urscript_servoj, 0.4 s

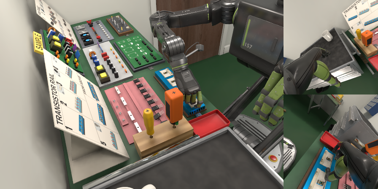R joints 80 38 -79 110 93 -61 -14, 410 -20 837, 0 0 -100, 11 99 0, 39, tips 15 11 111, 15 86 112, 6 44 74, -10 40 66, -21 39 59. L joints 100 50 -45 99 76 -115 39, 459 289 1123, 0 0 -100, -100 0 0, 96, tips 15 12 123, 21 -106 124, 4 -106 125, -13 -107 122, -28 -104 102. Torso joints 280. Base. Camera 814 425 1431, -30 -67 -68, -87 49 -10
servoj([1.4046, 0.6557, -1.3846, 1.9221, 1.6189, -1.0586, -0.2373]) # right
rq_move(151) # right
set_thumb([0.015, 0.011, 0.111]) # right
set_index([0.015, 0.086, 0.112]) # right
set_middle([0.006, 0.044, 0.074]) # right
set_ring([-0.010, 0.040, 0.066]) # right
set_little([-0.021, 0.039, 0.059]) # right
servoj([1.7518, 0.8769, -0.7871, 1.7202, 1.3200, -2.0110, 0.6725]) # left
rq_move(0) # left
set_thumb([0.015, 0.012, 0.123]) # left
set_index([0.021, -0.106, 0.124]) # left
set_middle([0.004, -0.106, 0.125]) # left
set_ring([-0.013, -0.107, 0.122]) # left
set_little([-0.028, -0.104, 0.102]) # left
set_torso([0.280])
set_base([0.000, 0.000, 0.0000])

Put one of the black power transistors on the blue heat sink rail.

servoj([1.4580, 0.6409, -1.4042, 1.9223, 1.4980, -1.0469, 0.0379]) # right
rq_move(161) # right
set_thumb([0.015, 0.012, 0.111]) # right
set_index([0.015, 0.082, 0.112]) # right
servoj([1.7460, 0.8815, -0.7860, 1.7284, 1.3210, -2.0077, 0.6757]) # left
set_torso([0.283])
set_base([0.000, 0.000, -0.0002])
